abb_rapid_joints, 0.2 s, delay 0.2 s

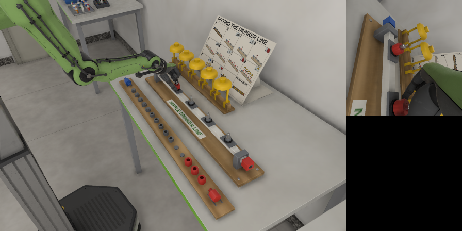R joints 15 -8 64 -34 -52, 586 -91 98, 31 -35 -88, 75 66 0, 19, tips 15 23 124, 15 70 125, 6 44 74, -10 40 66. Torso joints 937. Base. Camera -48 -939 786, 45 63 -63, 78 -62 -7
MoveAbsJ [14.9,-7.9,63.5,-34.1,-52.1], vmax, fine, tool0;
g_MoveTo 18.8;
Set_thumb [15.0,23.3,124.3];
Set_index [15.1,70.4,124.9];
Set_middle [6.5,43.7,74.1];
Set_ring [-9.7,40.3,65.9];
Set_torso [936.7];
Set_base [0.0,0.0,0.0];

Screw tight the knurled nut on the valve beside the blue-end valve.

MoveAbsJ [15.0,-7.9,63.5,-34.2,-52.0], vmax, fine, tool0;
g_MoveTo 12.4;
Set_thumb [15.1,26.1,124.4];
Set_index [15.2,65.0,125.0];
Set_middle [5.7,43.8,73.8];
Set_ring [-9.7,40.3,66.0];
